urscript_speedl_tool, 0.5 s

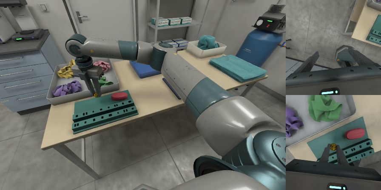R -252 431 457, 0 100 0, 98 0 -21, 25. L -551 255 65, 0 100 0, 68 0 73, 128. Base. Head -28 44. Camera 518, 0 69 72, 100 0 0

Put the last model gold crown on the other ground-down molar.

speedl(in_tool([0.114, 0.198, -0.038, 0.00, 0.00, -0.35]), a=5) # right
rq_move(255) # right
speedl(in_tool([0.000, 0.001, 0.000, 0.00, 0.00, 0.00]), a=5) # left
rq_move(0) # left
set_base([0.000, 0.000, 0.000])
set_head([0.00, 0.00])
